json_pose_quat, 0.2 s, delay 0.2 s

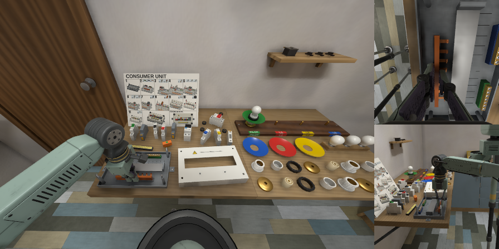R 469 214 35, 0 0 -100, 100 -1 0, 7. Base. Head 0 42. Camera 239 0 517, 74 0 -67, 0 -100 0
{"arm": {"position": [0.469, 0.214, 0.035], "rotation": [0.001, 0.710, 0.704, -0.001], "gripper": 0.007}, "base": [0.000, 0.000, 0.000], "head": [0.001, 0.734]}

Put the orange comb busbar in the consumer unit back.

{"arm": {"position": [0.468, 0.214, 0.026], "rotation": [0.002, 0.710, 0.705, 0.000], "gripper": 0.000}}
